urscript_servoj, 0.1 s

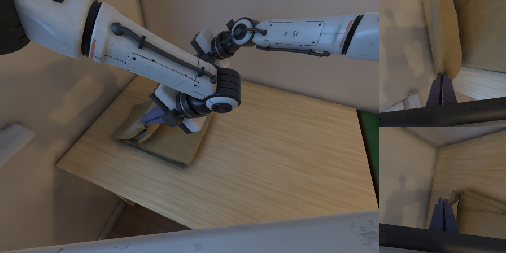R joints 94 28 -110 72 -58 28 54, 668 -32 965, 41 62 -67, -28 -61 -74, 2. L joints 108 -10 -121 91 90 -101 67, 447 83 967, 35 66 -67, -31 -59 -74, 4. Torso joints 385. Base. Head -6 54. Camera 143 -7 1344, 58 -6 -81, -10 -100 0
servoj([1.6344, 0.4857, -1.9270, 1.2515, -1.0092, 0.4888, 0.9345]) # right
rq_move(250) # right
servoj([1.8935, -0.1724, -2.1048, 1.5968, 1.5755, -1.7660, 1.1607]) # left
rq_move(248) # left
set_torso([0.385])
set_base([0.000, 0.000, 0.0000])
set_head([-0.0981, 0.9503])

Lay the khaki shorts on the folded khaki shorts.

servoj([1.6213, 0.5216, -1.9216, 1.2835, -1.0121, 0.4704, 0.9170]) # right
rq_move(253) # right
servoj([1.8768, -0.2065, -2.1060, 1.5775, 1.5771, -1.7769, 1.1811]) # left
rq_move(255) # left
set_base([0.000, 0.000, 0.0003])
set_head([-0.0968, 0.9499])
